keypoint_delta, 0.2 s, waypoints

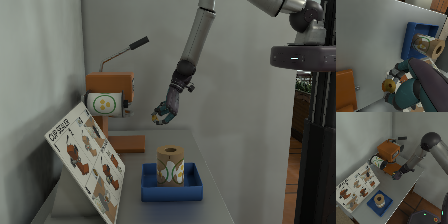R -47 301 1212, -81 57 13, 33 63 -70, 23, tips 15 29 124, 24 68 125, 6 66 125, -10 43 56, -22 42 51. Base. Camera 476, 0 22 97, 100 0 0

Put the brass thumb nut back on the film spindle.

R502495502477455470465447501t502519494i498488497m500492497r500500500l500500500 B500500500
